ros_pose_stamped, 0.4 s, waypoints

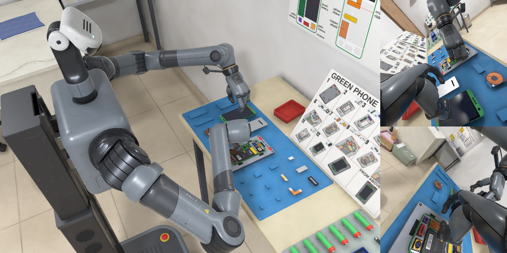R 493 -15 34, 23 1 -97, 14 99 4, 7, tips 17 29 108, 25 63 109, 6 44 75, -13 40 67. L 583 124 86, 0 0 -100, -11 99 0, 22, tips 17 -19 108, 26 -73 110, 6 -44 75, -13 -40 67. Base. Camera 71 -787 981, 23 69 -69, 91 -41 -11
right_pose: {position: {x: 0.4927, y: -0.0146, z: 0.0344}, orientation: {x: 0.071, y: 0.991, z: 0.012, w: 0.115}}
right_gripper: {position: 0.0074}
right_thumb: {thumb_x: 0.0174, thumb_y: 0.0295, thumb_z: 0.1076}
right_index: {index_x: 0.0254, index_y: 0.0629, index_z: 0.1092}
right_middle: {middle_x: 0.0056, middle_y: 0.0439, middle_z: 0.0747}
right_ring: {ring_x: -0.0131, ring_y: 0.0400, ring_z: 0.0665}
left_pose: {position: {x: 0.5830, y: 0.1244, z: 0.0860}, orientation: {x: -0.056, y: 0.998, z: 0.001, w: 0.000}}
left_gripper: {position: 0.0223}
left_thumb: {thumb_x: 0.0170, thumb_y: -0.0195, thumb_z: 0.1078}
left_index: {index_x: 0.0263, index_y: -0.0729, index_z: 0.1095}
left_middle: {middle_x: 0.0056, middle_y: -0.0436, middle_z: 0.0747}
left_ring: {ring_x: -0.0131, ring_y: -0.0405, ring_z: 0.0669}
base: {forward: 0.0000, left: 0.0000, turn_left: 0.000}

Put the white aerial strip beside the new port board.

right_pose: {position: {x: 0.5342, y: -0.0442, z: 0.0444}, orientation: {x: 0.071, y: 0.991, z: 0.012, w: 0.115}}
right_gripper: {position: 0.0040}
right_thumb: {thumb_x: 0.0174, thumb_y: 0.0320, thumb_z: 0.1071}
right_index: {index_x: 0.0254, index_y: 0.0609, index_z: 0.1087}
right_middle: {middle_x: 0.0056, middle_y: 0.0439, middle_z: 0.0740}
right_ring: {ring_x: -0.0132, ring_y: 0.0400, ring_z: 0.0666}
left_pose: {position: {x: 0.5832, y: 0.1246, z: 0.0865}, orientation: {x: -0.056, y: 0.998, z: 0.001, w: 0.000}}
left_gripper: {position: 0.0225}
left_thumb: {thumb_x: 0.0169, thumb_y: -0.0188, thumb_z: 0.1079}
left_index: {index_x: 0.0261, index_y: -0.0725, index_z: 0.1095}
left_middle: {middle_x: 0.0056, middle_y: -0.0435, middle_z: 0.0743}
left_ring: {ring_x: -0.0133, ring_y: -0.0406, ring_z: 0.0661}
